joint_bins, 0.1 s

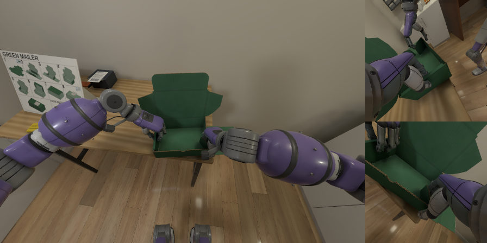R joints 65 50 -70 136 22 -84 70, 384 -104 850, -5 1 -100, 99 14 -5, 53, tips 15 13 124, 21 81 125, 4 81 125, -12 82 121. L joints 67 47 -52 107 86 -71 -48, 425 110 857, 0 0 -100, 3 100 0, 3, tips 15 -35 124, 20 -53 125, 4 -52 124, -13 -52 122. Torso joints 432. Base. Head 0 52. Camera 160 0 1307, 62 0 -79, 0 -100 0

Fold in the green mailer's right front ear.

128 126 126 129 124 124 131 142 128 128 128 128 128 128 128 128 128 128 128 128 128 128 128 128 128 128 128 0 128 128 128 128 128 128 128 128 128 128 128 128 128 128 128 128 128 128
